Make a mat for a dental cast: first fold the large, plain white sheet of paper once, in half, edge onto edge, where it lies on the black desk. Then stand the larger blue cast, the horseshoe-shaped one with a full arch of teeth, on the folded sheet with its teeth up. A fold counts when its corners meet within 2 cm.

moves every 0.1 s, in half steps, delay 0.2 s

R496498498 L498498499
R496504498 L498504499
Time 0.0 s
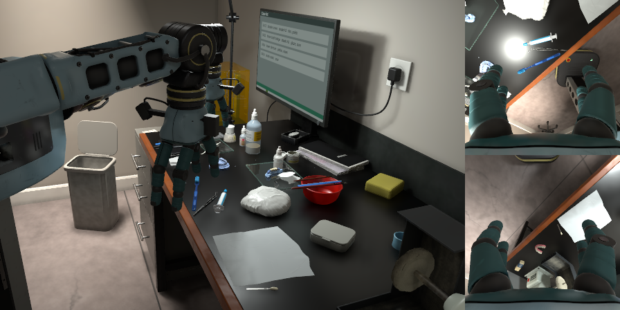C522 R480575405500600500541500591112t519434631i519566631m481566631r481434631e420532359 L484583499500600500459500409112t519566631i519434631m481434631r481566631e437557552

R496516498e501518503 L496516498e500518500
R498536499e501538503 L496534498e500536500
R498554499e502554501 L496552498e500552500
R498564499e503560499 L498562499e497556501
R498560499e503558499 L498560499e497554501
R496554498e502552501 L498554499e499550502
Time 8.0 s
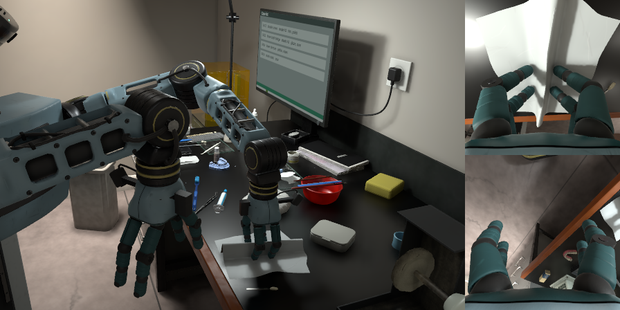C522 R473594379500600500554500584112t519434631i519566631m481566631r481434631e409553340 L515632441500600500529500404027t519523630i519479630m481480630r481520630e473556501

L498470499i500504499m500504499r500496499
L497466501t500497500r500497500
L497462501
L498458499i500502500m500502500r500498500
L498456499496500498500t500498500i500503500m500503500r500498500
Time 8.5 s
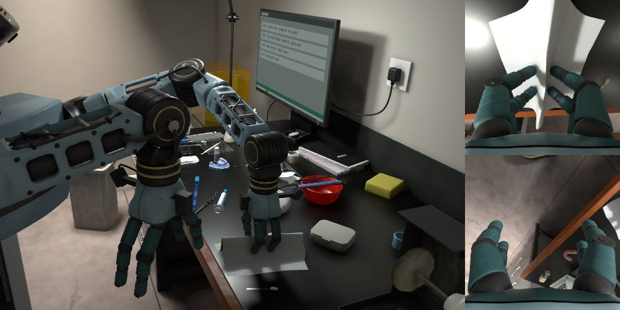C522 R473594379500600500554500584112t519434631i519566631m481566631r481434631e409553340 L515627441500600500529500404017t519517630i519485629m481485629r481515629e472554502

L497456501487500494500r500498500
L498458504477500492500t500498500i500503500r500498500
L498460505466500489500t500498500m500502500r500498500e477490564
L497464507459500488500t500498500i500502500m500502500r500498500e471490575
L495472506453500488500t500498500i500502500m500503500r500497500e467494577
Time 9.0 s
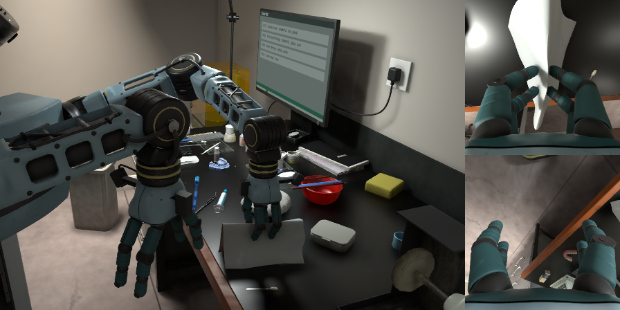C522 R473594379500600500554500584112t519434631i519566631m481566631r481434631e409553340 L515620441502600494529494404012t519515630i519487629m481487629r481513629e470552506

L495482506451500487500t500498500i500502500e465504578
L495492506451500487500t500498500i500502500m500502500e465514577
L495500506451500487500t500498500i500502500m500502500r500498500e467524573
L495506506451500487500t500498499i500502499m500503499r500497499e469534569
L495512506451500487500t500498499i500502499e467542568
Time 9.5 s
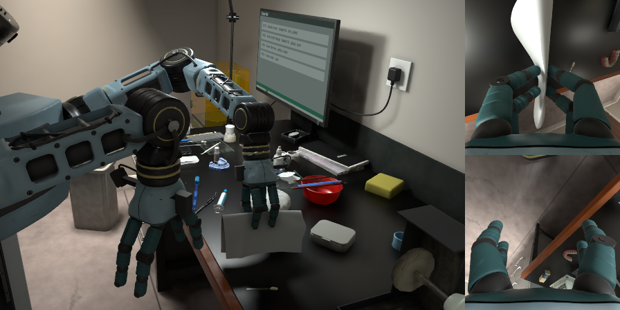C522 R473594379500600500554500584112t519434631i519566631m481566631r481434631e409553340 L515615442511593464526463411006t519512630i519490629m481490629r481510629e463551521

L495516506451500487500i500502500
L495516506457500487500t500499500
hold
hold
L496500498495500498500t500499500m500502500
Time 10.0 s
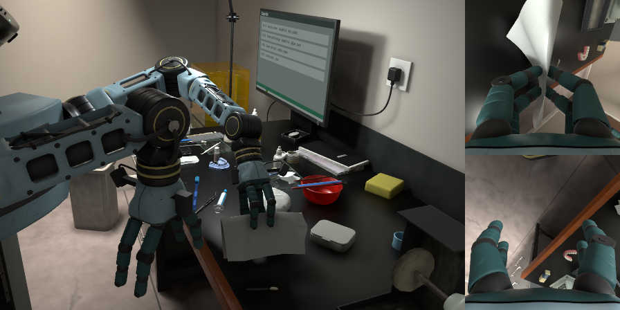C522 R473594379500600500554500584112t519434631i519566631m481566631r481434631e409553340 L515617442519575437521434428001t519510629i519492629m481492629r481508629e457560535

Li500501500r500498500
hold
Lt500499500
Li500502499m500503499
Lr500497499
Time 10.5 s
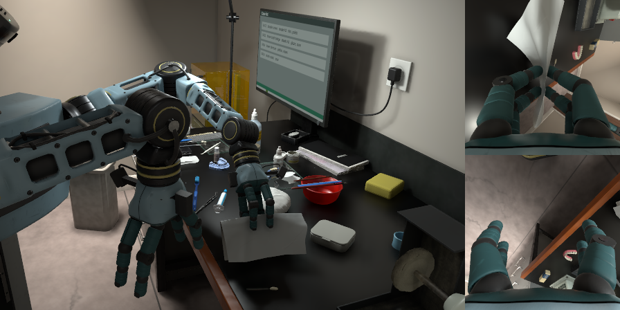C522 R473594379500600500554500584112t519434631i519566631m481566631r481434631e409553340 L515618442521570432520429432000t519509630i519493629m481492629r481508629e456562537

L497508503
L496522509e501498498
L493536515e499502502
L492544518
L492544518
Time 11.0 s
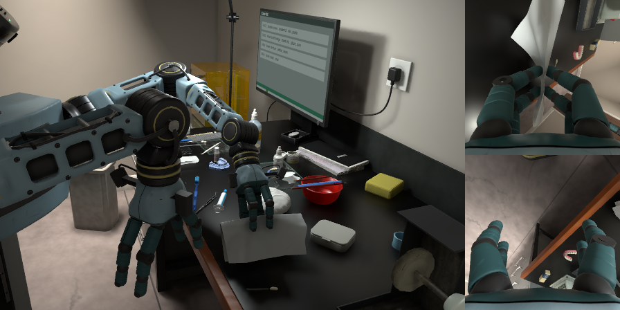C522 R473594379500600500554500584112t519434631i519566631m481566631r481434631e409553340 L515619443520570432520429432000t519509630i519493629m481492629r481508629e456563537

L492542518
L493538516
L494530513t500498499
L493518510511500505500t500499500i500501500m500502500r500499500
L494506508523500508500t500503501i500496501m500497501r500504501
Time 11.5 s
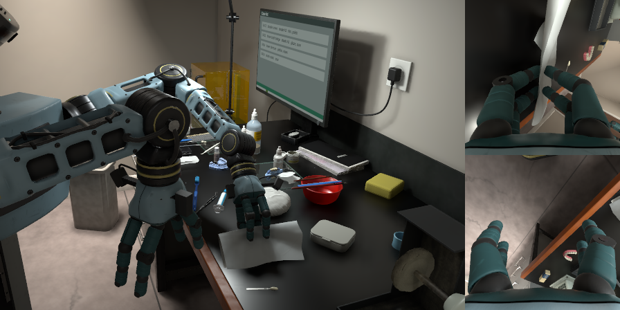C522 R473594379500600500554500584112t519434631i519566631m481566631r481434631e409553340 L514628446521570432520429433000t519509630i519493629m481492629r481508629e455565539

L495498506537500510500t500507502i500491502m500492502r500508502e525442454
L497492507543500511500t500506501m500493501e526426442
L496492509547500512500t500510501i500489501m500489501r500511501e529426432
L495492511549500513500t500503500i500496500m500496500r500504500e528434427
L495496511551500514500t500511500i500489500m500489500r500511500
